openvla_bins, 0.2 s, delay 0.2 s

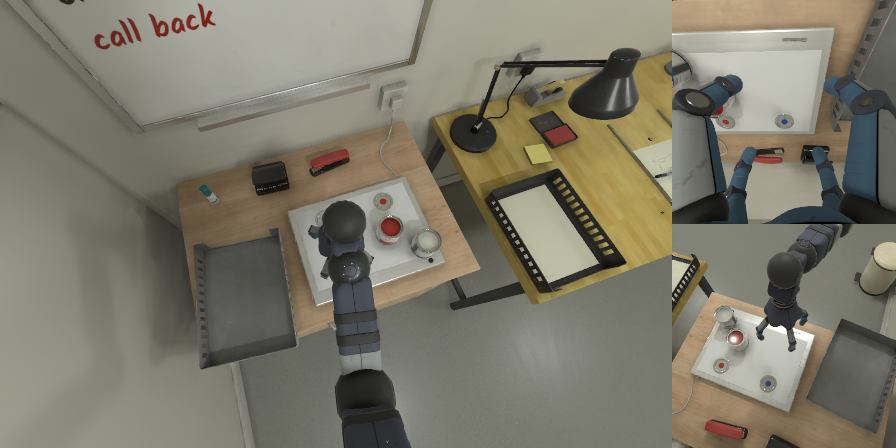R 9 58 719, -2 24 97, -88 -46 10, 122, tips 0 -70 147, 68 0 147, 0 68 147, -68 0 147. Camera 902, 0 -36 -93

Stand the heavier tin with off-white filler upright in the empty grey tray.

142 125 134 135 138 181 207 128 129 128 128 128 128 128 128 128 128 128 128
